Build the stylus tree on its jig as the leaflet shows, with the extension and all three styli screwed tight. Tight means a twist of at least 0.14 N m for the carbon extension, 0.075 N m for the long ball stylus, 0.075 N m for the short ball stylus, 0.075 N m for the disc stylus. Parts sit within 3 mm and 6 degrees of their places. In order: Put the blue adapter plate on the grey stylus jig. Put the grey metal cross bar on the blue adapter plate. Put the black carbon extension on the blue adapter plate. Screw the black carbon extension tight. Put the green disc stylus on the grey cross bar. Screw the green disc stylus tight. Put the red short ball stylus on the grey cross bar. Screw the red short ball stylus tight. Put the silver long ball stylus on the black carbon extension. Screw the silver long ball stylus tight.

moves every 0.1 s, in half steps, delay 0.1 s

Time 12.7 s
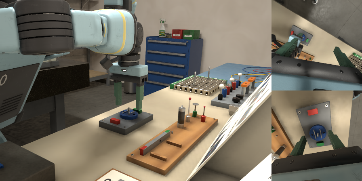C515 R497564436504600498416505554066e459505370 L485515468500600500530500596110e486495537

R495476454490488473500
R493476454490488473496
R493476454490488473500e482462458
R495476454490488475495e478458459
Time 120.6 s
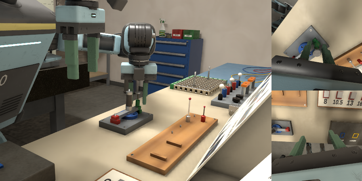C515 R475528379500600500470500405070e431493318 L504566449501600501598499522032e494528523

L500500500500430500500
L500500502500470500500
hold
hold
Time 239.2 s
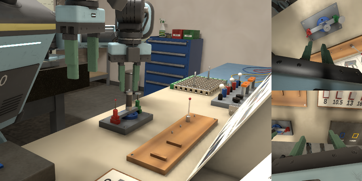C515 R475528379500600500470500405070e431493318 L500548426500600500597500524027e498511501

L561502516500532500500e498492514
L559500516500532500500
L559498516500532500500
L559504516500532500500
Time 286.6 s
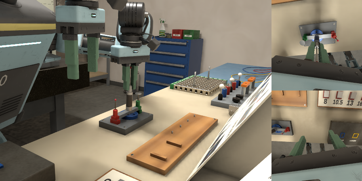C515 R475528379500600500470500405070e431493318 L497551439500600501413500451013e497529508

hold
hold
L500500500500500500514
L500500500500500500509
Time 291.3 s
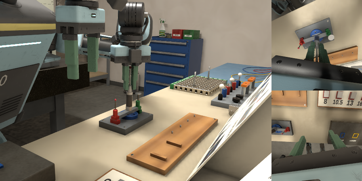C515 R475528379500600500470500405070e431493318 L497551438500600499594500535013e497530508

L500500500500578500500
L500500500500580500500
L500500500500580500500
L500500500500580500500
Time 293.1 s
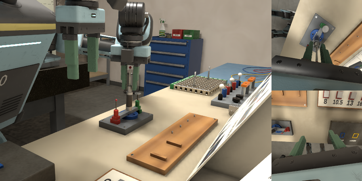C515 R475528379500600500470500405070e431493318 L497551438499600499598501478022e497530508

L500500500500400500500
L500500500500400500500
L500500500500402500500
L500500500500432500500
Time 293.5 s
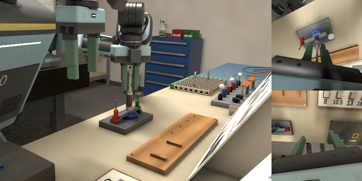C515 R475528379500600500470500405070e431493318 L497551438500600499584500554022e497530508

L500500500500472500500
hold
L500500502
hold
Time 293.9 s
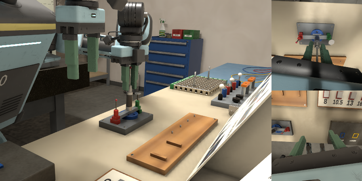C515 R475528379500600500470500405070e431493318 L497551438500600499571500571022e497530508

hold
hold
L500500500500500500496
hold
L500500500500500500496
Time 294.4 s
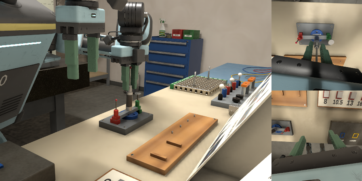C515 R475528379500600500470500405070e431493318 L497551439500600499571500570018e497530508

L500500500500500500496
L500500500500500500496
L500500500500500500496
hold
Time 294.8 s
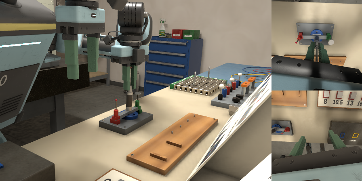C515 R475528379500600500470500405070e431493318 L497551439500600499571500570013e497530508

L500500500500500500497
L500500500500500500497
L500500500500500500497
L500500500500500500506
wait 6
L500500500500504500500
L500500500500512500500
L500500500500518500500
L500500500500522500500
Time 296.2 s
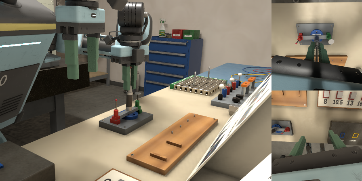C515 R475528379500600500470500405070e431493318 L497551439500600499576500565013e497530508

L500500500500522500500
L502500500500522500500
L502500500500522500500
L500500500500520500500
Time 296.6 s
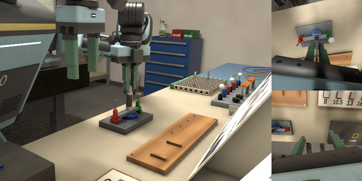C515 R475528379500600500470500405070e431493318 L497551438500600499586501551013e497530508

L500500500500516500500
L500500500500512500500
L500500500500508500500
L500500500500508500500
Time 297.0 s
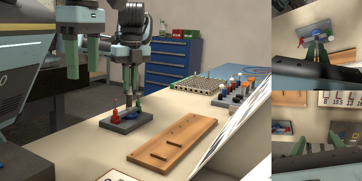C515 R475528379500600500470500405070e431493318 L497551438500600499590501543013e497530508

L500500500500498500500
hold
hold
hold
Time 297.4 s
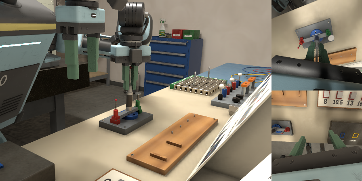C515 R475528379500600500470500405070e431493318 L497551438500600499590501544013e497530508

hold
L500500500500500500514
L500500500500500500509
hold
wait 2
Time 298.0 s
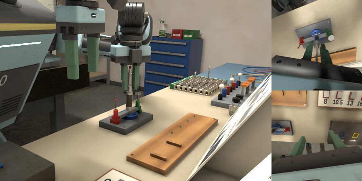C515 R475528379500600500470500405070e431493318 L497551438500600499590501544022e497530508

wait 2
L500500500500486500500
L500500500500450500500
L500500500500434500500
L500500500500458500500
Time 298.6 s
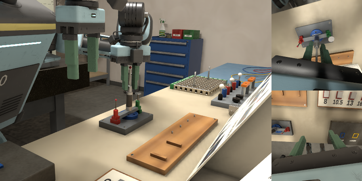C515 R475528379500600500470500405070e431493318 L497551438500600499577501563022e497530508

hold
L500500498
L500500498500500500500
hold
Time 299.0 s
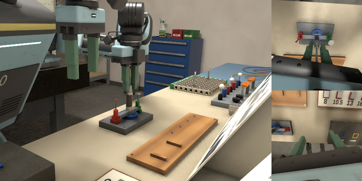C515 R475528379500600500470500405070e431493318 L497551438500600499570501572022e497530508

hold
L500500500500500500491
hold
L500500500500500500493
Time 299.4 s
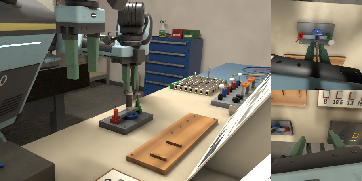C515 R475528379500600500470500405070e431493318 L497551438500600499569500572014e497530508

hold
hold
L500500500500500500494
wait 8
L500500500500504500500
L500500500500512500500
L498500500500520500500
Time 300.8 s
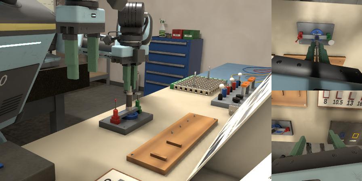C515 R475528379500600500470500405070e431493318 L497551438500600499571500571012e497530508

L498500500500520500500
L500500500500514500500
L500500500500510500500
L500500500500508500500
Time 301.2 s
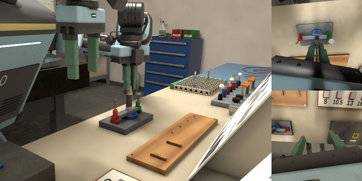C515 R475528379500600500470500405070e431493318 L497551438500600499579500562012e497530508

L500500500500508500500
L500500500500498500500
hold
hold
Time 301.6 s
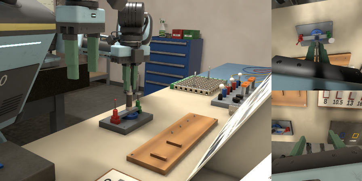C515 R475528379500600500470500405070e431493318 L497551438500600499580500560012e497530508

hold
hold
L500500500500500500515
L500500500500500500510
hold
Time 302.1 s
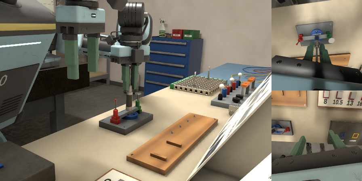C515 R475528379500600500470500405070e431493318 L497551438500600499580500560022e497530508

hold
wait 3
L500488500500500500512e503480504
L500472500500500500527e505456507
L500456500e505436507
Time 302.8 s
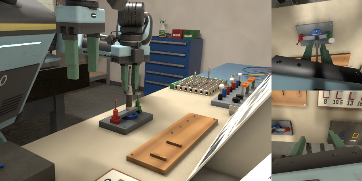C515 R475529379500600500470500405070e431493318 L497549438500600499580500560038e497526509

L500446502500500500512e502426512
L500440502e499424508
L500440500500500500508e495422509
L500442500e493430507
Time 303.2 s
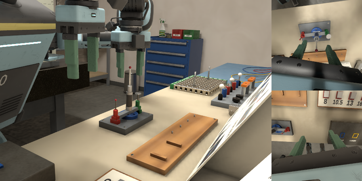C515 R475529379500600500470500405070e431494318 L497538439500600499580500560064e497510511

Re500500500 L501442504500500500507e491436507
L498454512500498500500e488446514
L495460523500494500505e484450529
L491472538500490500500e481460539
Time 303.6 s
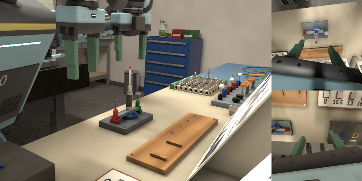C515 R475528379500600500470500405070e431493318 L497527440501600499579500561077e494497514

L489482548500488500506e477468552
L488490556500488500500e470466561
L488490558500488502505e467468563
L486490559500488502500e470482559
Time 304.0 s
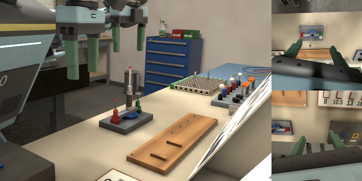C515 R475528379500600500470500405070e431494318 L495523451501600499573500568088e489490527

L486492559500488500506e473496554
L488494558502486500500
L488492556502486502504
L489492552500488502500
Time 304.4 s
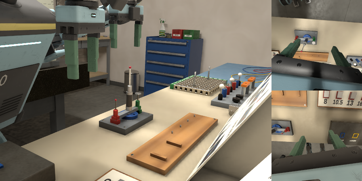C515 R475529379500600500470500405070e431493318 L492521464500600500566500575098e483490538

L490494544500492500500
L491494536500492500500
L493496525
L498498512
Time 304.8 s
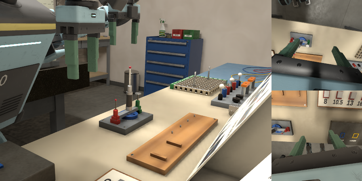C515 R475528379500600500470500405070e431493318 L490520473500600499561501579098e479492545

hold
L500500500500498500500
hold
hold
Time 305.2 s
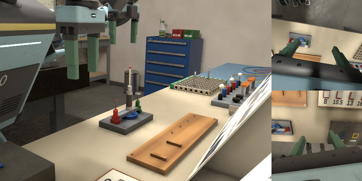C515 R475528379500600500470500405070e431493318 L490520474500600499560501580098e479492545

hold
hold
hold
hold
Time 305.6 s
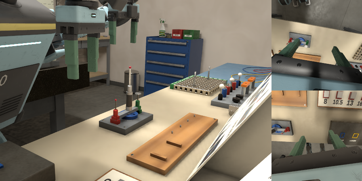C515 R475528379500600500470500405070e431493318 L490520474500600499560501580098e479492545

hold
hold
hold
hold
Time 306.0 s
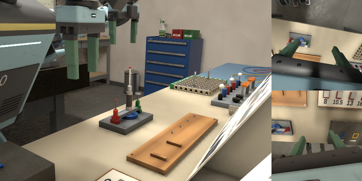C515 R475528379500600500470500405070e431493318 L490520474500600499560501580098e479492545

done
